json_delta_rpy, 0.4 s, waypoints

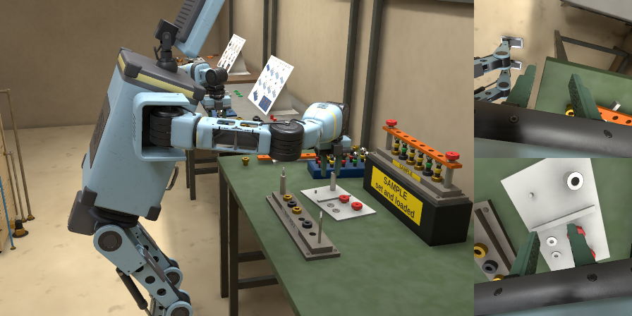R 601 -204 104, 0 1 -100, 100 -6 0, 38. L 344 342 133, 0 1 -100, 100 -5 0, 46. Base. Camera -128 -1566 731, 26 90 -36, 96 -28 0

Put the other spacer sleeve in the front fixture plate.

{"right": {"position": {"x": 42.8, "y": 50.9, "z": 4.3}, "rotation": {"roll": -0.4, "pitch": -0.3, "yaw": -0.1}}, "left": {"position": {"x": -0.3, "y": -0.1, "z": -0.1}, "rotation": {"roll": 0.2, "pitch": 0.0, "yaw": 0.4}}}
